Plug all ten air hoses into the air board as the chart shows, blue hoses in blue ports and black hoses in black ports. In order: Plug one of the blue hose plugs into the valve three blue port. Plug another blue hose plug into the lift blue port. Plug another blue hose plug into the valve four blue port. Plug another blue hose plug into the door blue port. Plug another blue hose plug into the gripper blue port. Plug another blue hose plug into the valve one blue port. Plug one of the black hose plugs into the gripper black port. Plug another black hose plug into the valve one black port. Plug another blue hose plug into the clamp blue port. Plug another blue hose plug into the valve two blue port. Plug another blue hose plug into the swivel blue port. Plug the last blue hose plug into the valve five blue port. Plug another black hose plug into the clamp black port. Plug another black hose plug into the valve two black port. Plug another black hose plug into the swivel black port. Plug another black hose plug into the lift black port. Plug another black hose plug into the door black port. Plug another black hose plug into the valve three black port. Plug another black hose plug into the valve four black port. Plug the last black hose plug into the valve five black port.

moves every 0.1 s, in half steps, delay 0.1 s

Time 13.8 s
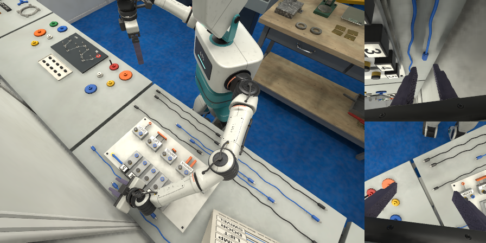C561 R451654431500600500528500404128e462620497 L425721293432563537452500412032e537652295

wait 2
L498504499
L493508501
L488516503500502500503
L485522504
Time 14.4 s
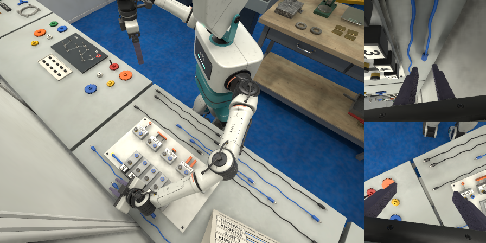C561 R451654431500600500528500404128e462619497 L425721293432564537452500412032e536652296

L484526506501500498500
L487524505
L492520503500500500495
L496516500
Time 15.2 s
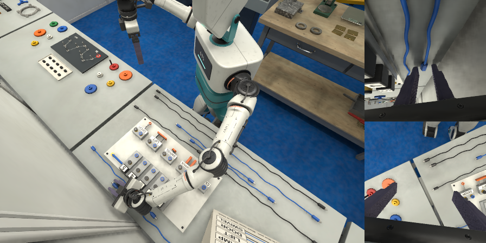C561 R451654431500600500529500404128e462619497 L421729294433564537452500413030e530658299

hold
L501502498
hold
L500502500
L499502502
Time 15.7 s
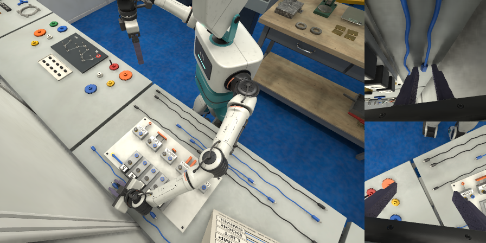C561 R451654431500600500528500404128e462619497 L421729294433564537452500412030e530658299

hold
L500502500
L500502500
hold
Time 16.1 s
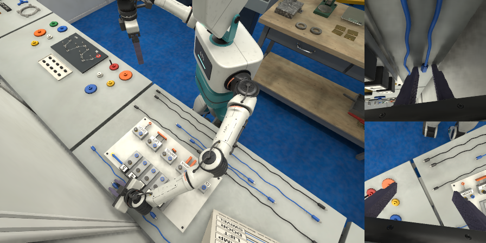C561 R451654431500600500528500404128e462619497 L421730294433564537452500412030e530659299

hold
L498502499
hold
L500502500
hold
L500504500
hold
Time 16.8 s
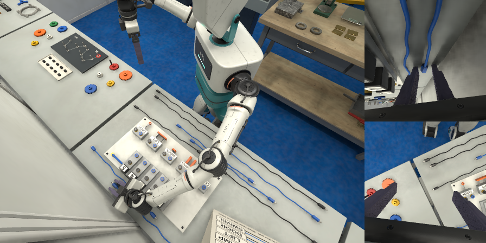C561 R451654431500600500528500404128e462619497 L421730294432564537452500412030e530659299

L500500500
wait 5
L499500502500500500470
hold
hold
hold
hold
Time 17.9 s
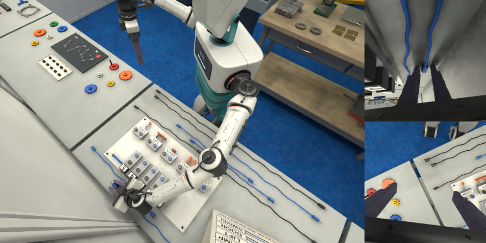C561 R451654431500600500528500404128e462619497 L421730294433564537452500412016e530659299

hold
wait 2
L500496500
L500492500
L499482502
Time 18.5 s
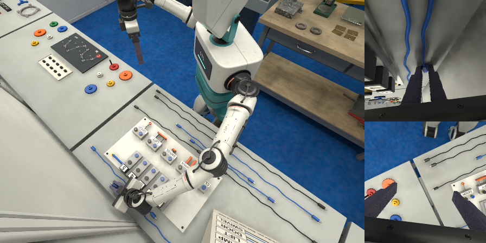C561 R451654431500600500528500404128e462619497 L421730294433564537452500412015e530659299

L502472505
L504466506496502498500
L507466508492506498500
L508466511487510498500
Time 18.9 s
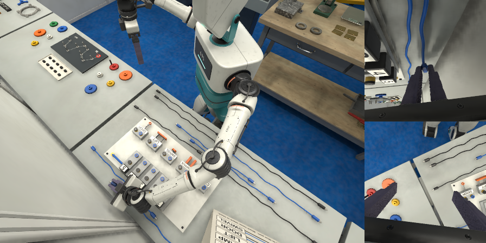C561 R451654431500600500528500404128e462619497 L421723295433565537451499413015e532655298

L509468513484514497500
L509468518480518495500
L513470520476520495500
L515470520474520494500
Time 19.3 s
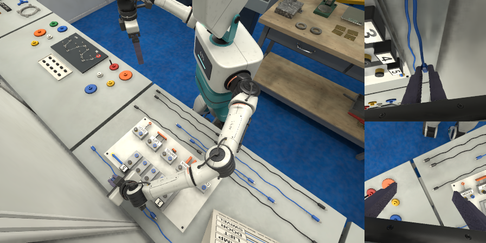C561 R451654431500600500528500404128e462619497 L424716298439571535441488420015e534647297

L515468520474520494500
L513468520476522495500
L513470520476522495500e503470504
L513470520474520494500e503476504
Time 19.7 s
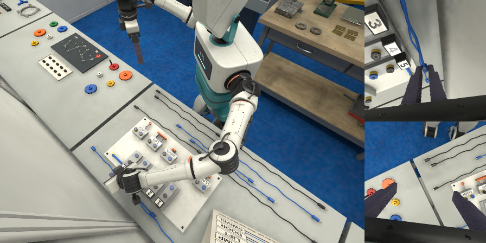C561 R451654431500600500529500404128e462619497 L427709303447580529429476434015e534638297

L512470517474520494500
L511472519476520495500
L509470518476520495500
L510472516478518496500
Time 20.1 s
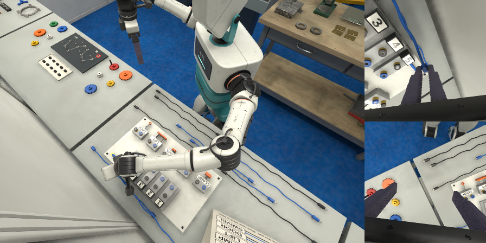C561 R451654431500600500528500404128e462619497 L429703307454586520419468452015e535632298

L509476513482514496500e501488503
L506484510488510497500
L505492504492506498500
L501496503
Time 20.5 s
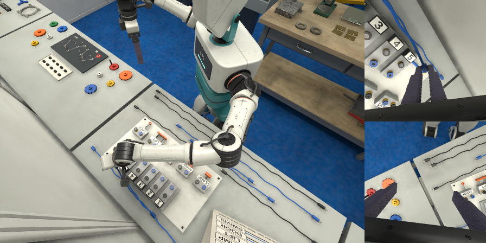C561 R451654431500600500528500404128e462619497 L431698309458590513414465464015e534628300

Le501506498
hold
hold
hold
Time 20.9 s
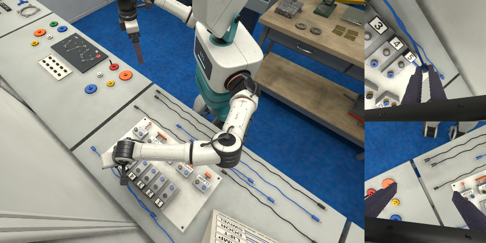C561 R451654431500600500528500404128e462619497 L431698310458590513413464465015e534628300

L503502499496502498500
L510504498492506498500
L518504500486510497500
L527506500480512495500
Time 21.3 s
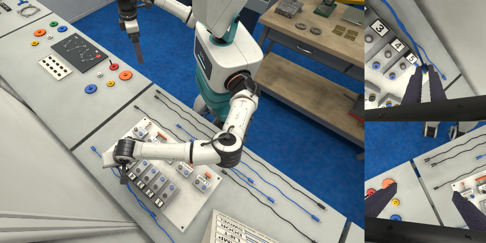C561 R451654431500600500528500404128e462619497 L432699309459591510412464469015e535628300

L533506500477514493500
L536506500475516492500e513498495
L537506498473518491500
L538508499471518491500e511500496
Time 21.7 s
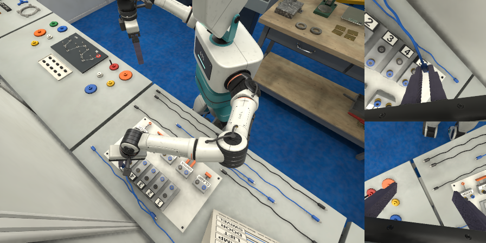C561 R451654431500600500528500404128e462619497 L440700309464593497408464486015e538626299

L538506500471518491500
L538506500473518491500e511498496
L538506500473520491500
L540506500473520491500e509502495
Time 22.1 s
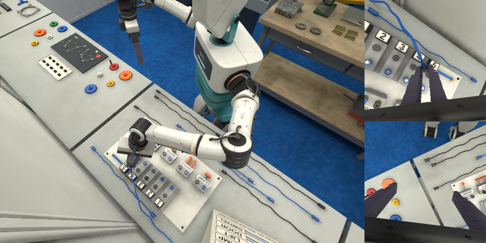C561 R451654431500600500529500404128e462619497 L448701309468593482405469507015e540626298

L537506498473518491500e507508495
L533508496472516493500
L533508496472518493500
L536504500471518491500e501504498
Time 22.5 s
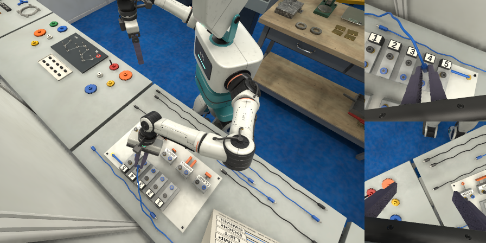C561 R451654431500600500528500404128e462620497 L456703309469589467406478527015e542626297

L538504500471518491500
L536506500473518491500e502508496
L534508499475516492500
L531510500477514493500e497512496
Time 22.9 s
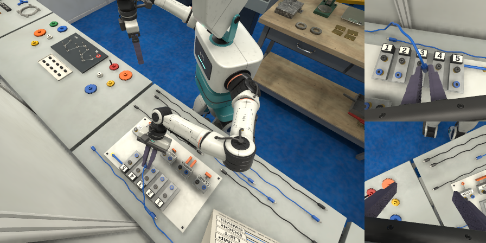C561 R451654431500600500529500404128e462619497 L464704309469583453410491543015e543627296

L524516501480512495500e495522496
L516524499487508496500
L507528499
L503530499
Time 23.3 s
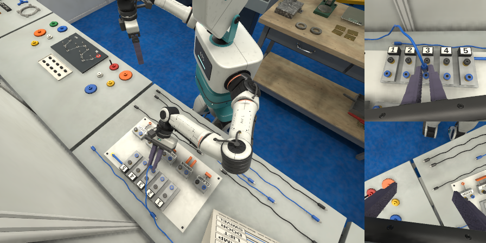C561 R451654431500600500528500404128e462620497 L469709309468577445414500551015e541632296

L500524500
L500516500
hold
hold
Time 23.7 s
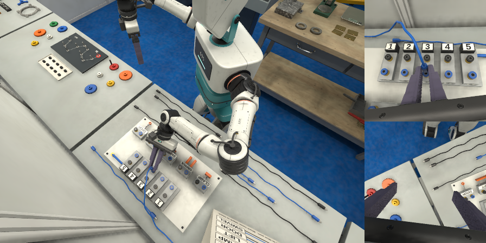C561 R451654431500600500528500404128e462620497 L469713308468577445414500551015e540633296

L500500500
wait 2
L502504501
L503506504e500514496
L503508504
L502508501e502516496
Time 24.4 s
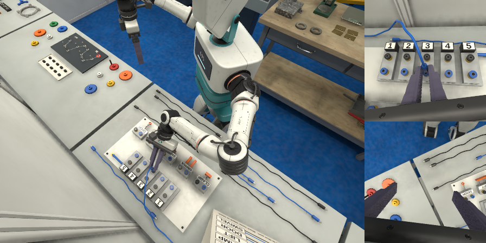C561 R451654431500600500528500404128e462619497 L469714309468577445414500551015e540635295

L502506501
hold
L500502500
hold
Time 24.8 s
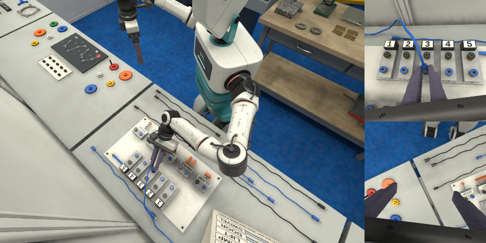C561 R451654431500600500528500404128e462620497 L470715309468577445414500551015e540637295

L500502500
L500504500
L500504500
L500504500
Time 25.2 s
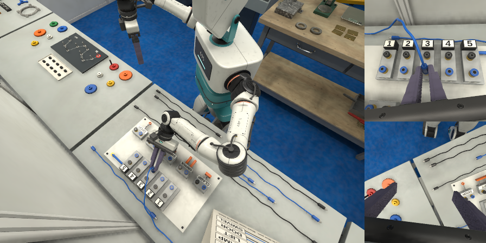C561 R451654431500600500528500404128e462620497 L470715309468577445414500551015e540637295

L500506500
L500506500500502500500
L500500500500500500500
hold
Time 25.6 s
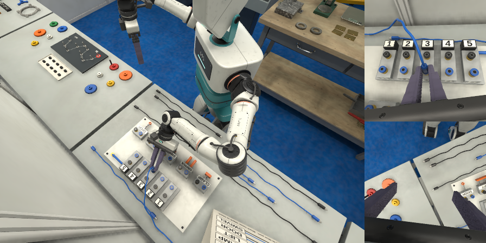C561 R451654431500600500529500404128e462620497 L470715309467577445414500551015e540637295

hold
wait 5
L499502497
hold
L498504499
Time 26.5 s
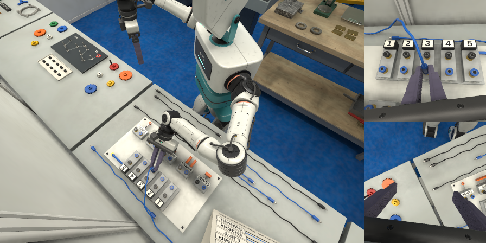C561 R451654431500600500528500404128e462620497 L470715309468577445414500551015e540637295

L500506500
L499506502500502500500
hold
L499504502
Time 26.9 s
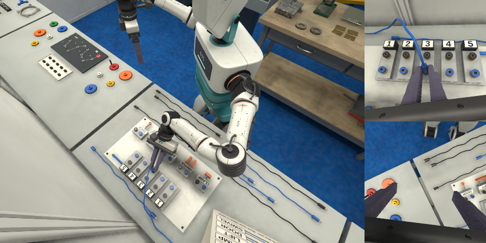C561 R451654431500600500529500404128e462620497 L469716308467576444414500551015e540637295

L499506502
hold
L501506503
L500508504
hold
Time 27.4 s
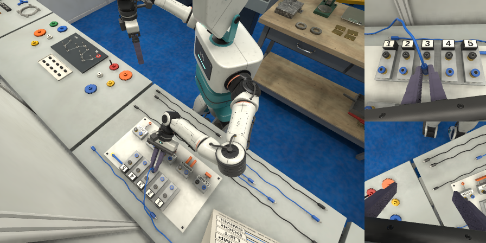C561 R451654431500600500528500404128e462620497 L469716309467576444414500551015e540638295

L500508504
hold
hold
L500508504
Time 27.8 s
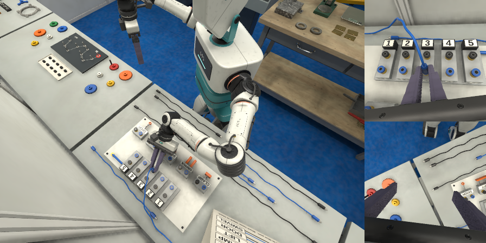C561 R451654431500600500528500404128e462620497 L469717309467576444414500551015e539638295

hold
L500510504
hold
L501512503
L501514503
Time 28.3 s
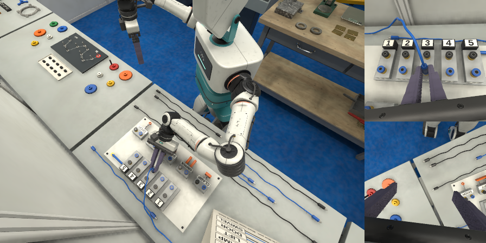C561 R451654431500600500528500404128e462620497 L469717309467576444414500551015e539638295

hold
L501514503
L501516503
hold
L498502499500500500500
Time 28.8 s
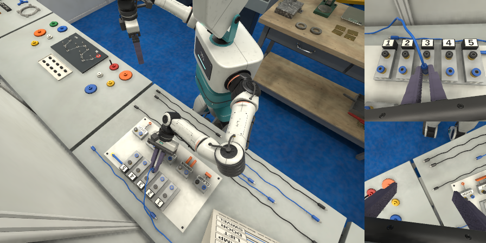C561 R451654431500600500528500404128e462620497 L469718309467576443414500551015e539638295

L499500502503500499500
hold
hold
hold
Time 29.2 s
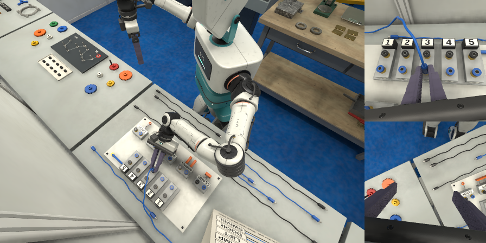C561 R451654431500600500528500404128e462620497 L469718308468576444414500551015e539638295

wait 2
L501500503503502499500
L501502503
L503504504
L503506504
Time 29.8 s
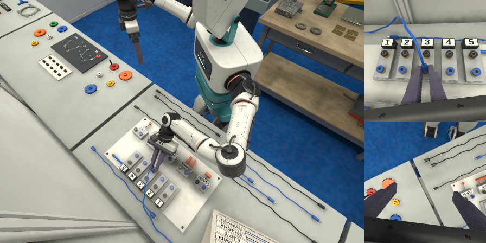C561 R451654431500600500528500404128e462620497 L469718308467577445414500551015e540638295

L502508505501500498500
L500510504
hold
L500512504
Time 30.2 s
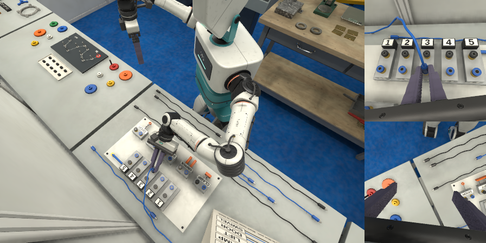C561 R451654431500600500529500404128e462620497 L469718309467576444414501551015e539638295

L500514504
hold
L501514503
L503514504
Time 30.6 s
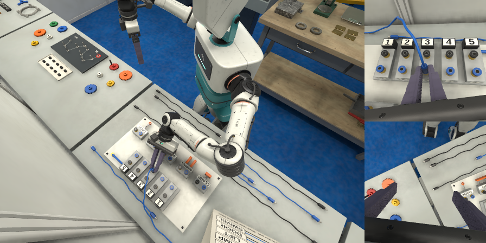C561 R451654431500600500528500404128e462620497 L469718309467576444414501551015e539639295

L503514504
L503516504
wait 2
L503512504
L503508504
L503504504
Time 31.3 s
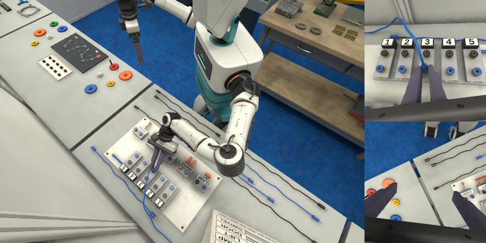C561 R451654431500600500528500404128e462620497 L469718309467576444414500551015e539639295

L502500505
L502496505
L503494504
hold
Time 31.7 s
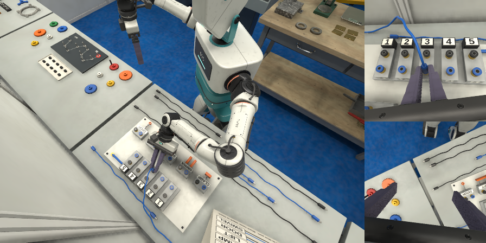C561 R451654430500600500528500404128e462620497 L469718308468577445414500551015e539639295

hold
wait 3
L502498501
hold
hold
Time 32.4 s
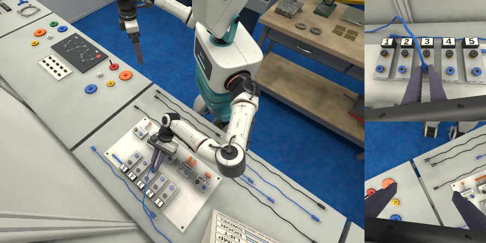C561 R451654431500600500528500404128e462620497 L469718308467577445414500551015e540639295

hold
L500500500
hold
hold
hold
L500500500500500500518
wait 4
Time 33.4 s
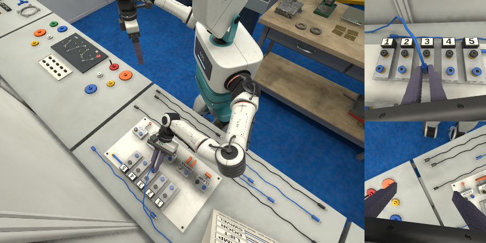C561 R451654431500600500528500404128e462620497 L469718308468577445414500551023e540639295

hold
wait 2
L504484506
L507466512
L511450519
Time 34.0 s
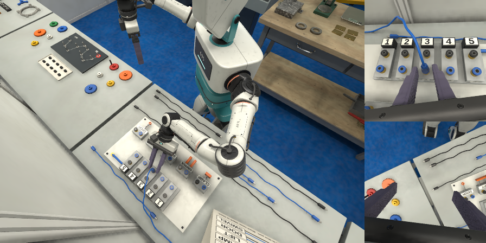C561 R451654431500600500528500404128e462620497 L470716309467577445414500551033e540637295

L514440522500498500500
L514438518501494503500
L511442510502490505500
L504454495505482509500
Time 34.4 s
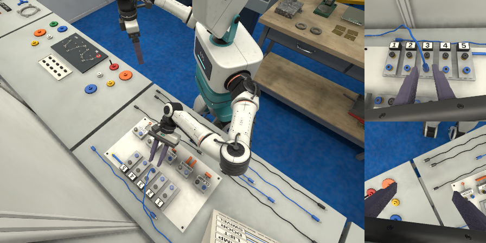C561 R451654431500600500528500404128e462620497 L472705313468577445413499550033e542634295

L499466484506474514500
L496472476507470517500
L497476474507468517500
L495476473507468517500e504492502
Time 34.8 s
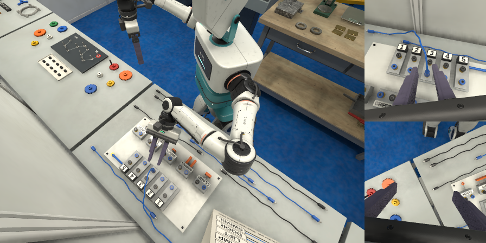C561 R451654431500600500528500404128e462620497 L473696310470576443406488533033e544632295

L494478471507468517500
L495476473506468519500
L496476476506468519500
L496478476505470518500
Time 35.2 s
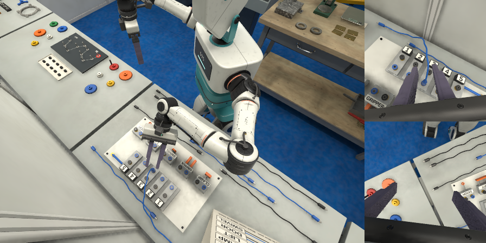C561 R451654431500600500528500404128e462620497 L471690304475576440404472505033e545631295

L497480474505470518500
L498482472505468518500
L499482470505468518500
L499482470505470518500
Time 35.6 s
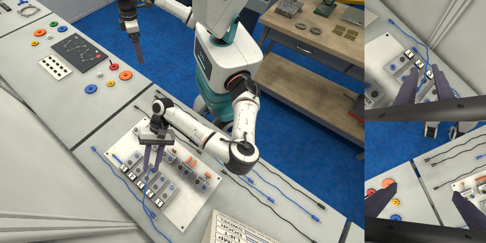C561 R451654431500600500529500404128e462620497 L471686299479575438409461484033e545631295

L501482471504470520500
L501484474504470520500
L503484475504470520500
L504486473504470520500e504494500
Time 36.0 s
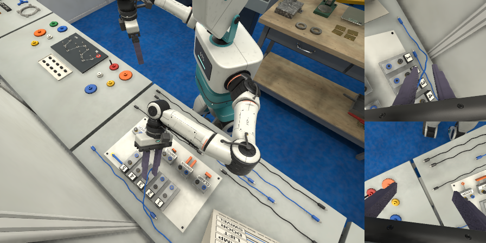C561 R451654431500600500529500404128e462620497 L471682292483575436422450462033e546631295

L502488472502470519500
L502486472502468519500
L502486472502468519500
L502488472502470519500
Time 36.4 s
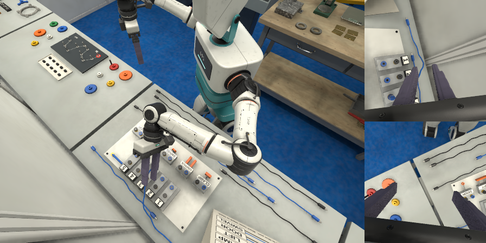C561 R451654431500600500528500404128e462620497 L472679285488574434445440442033e546630295

L504492473501470521500
L506492474501468521500
L506492474501470521500
L506492474501470521500
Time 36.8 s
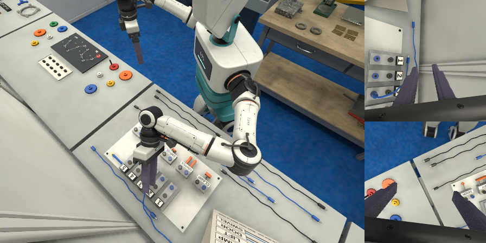C561 R451654431500600500528500404128e462620497 L473677280492574433467435432033e546631294

L506492474501468521500
L506494474499470520500
L506496474499470520500
L509500473499470520500
